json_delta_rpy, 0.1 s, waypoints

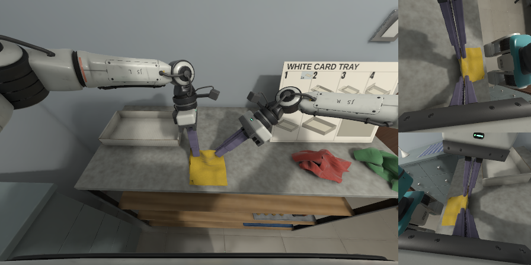R 413 -70 948, -22 70 -68, 94 -2 -33, 3. L 416 10 946, -32 -15 -93, -95 2 33, 4. Base. Head 0 49. Camera 148 0 1352, 66 0 -75, 0 -100 0

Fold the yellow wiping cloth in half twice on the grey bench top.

{"right": {"position": {"x": 20.2, "y": -0.1, "z": -6.6}, "rotation": {"roll": -0.3, "pitch": -4.2, "yaw": -0.1}, "grip": 0.03}, "left": {"position": {"x": 20.1, "y": -1.1, "z": -6.1}, "rotation": {"roll": -0.1, "pitch": -4.4, "yaw": -0.2}, "grip": 0.00}, "base": {"forward": -0.1, "left": 0.0, "turn_left": 0.0}, "head": {"pan": 0.2, "tilt": -0.1}}
